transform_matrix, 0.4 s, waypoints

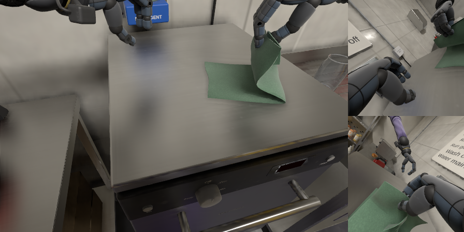R 505 -268 1219, 22 30 -93, 42 83 37, 0, tips 17 27 106, 26 42 107, 7 42 107. L 600 -49 1221, 30 -36 -88, -57 68 -47, 29, tips 17 -18 105, 26 -62 107, 7 -62 107. Head -15 44. Camera 215 -22 1353, 69 -19 -70, -26 -97 0
right matrix: -0.880 0.420 0.224 0.505 0.472 0.829 0.301 -0.268 -0.059 0.371 -0.927 1.219; gripper: 0.000; thumb: 0.017 0.027 0.106; index: 0.026 0.042 0.107; middle: 0.007 0.042 0.107
left matrix: -0.768 -0.567 0.297 0.600 -0.640 0.679 -0.359 -0.049 0.002 -0.466 -0.885 1.221; gripper: 0.029; thumb: 0.017 -0.018 0.105; index: 0.026 -0.062 0.107; middle: 0.007 -0.062 0.107
head: -0.261 0.767

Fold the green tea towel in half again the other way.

right matrix: -0.881 0.426 0.204 0.527 0.467 0.849 0.245 -0.226 -0.069 0.312 -0.948 1.173; thumb: 0.021 0.063 0.088; index: 0.026 0.018 0.091; middle: 0.007 0.027 0.099
left matrix: -0.763 -0.573 0.301 0.599 -0.647 0.674 -0.357 -0.050 0.002 -0.467 -0.884 1.221; index: 0.026 -0.063 0.107; middle: 0.007 -0.063 0.107
head: -0.263 0.765
